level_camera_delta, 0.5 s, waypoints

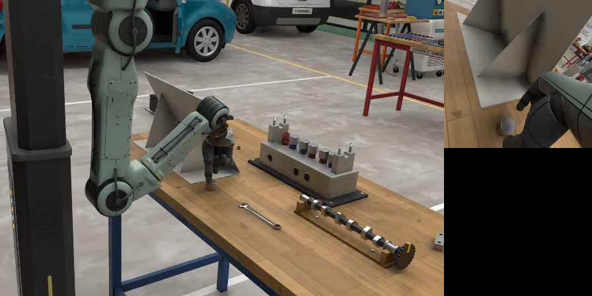R 15 635 1479, 0 100 0, 26 0 96, 34, tips 19 19 149, 20 92 150, 8 52 89, -13 48 80. Base. Camera 1549, 2 35 94, 100 -7 0

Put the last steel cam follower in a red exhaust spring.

R496529499500501500501t500500500i500500500m500500500r500500499 B500500500
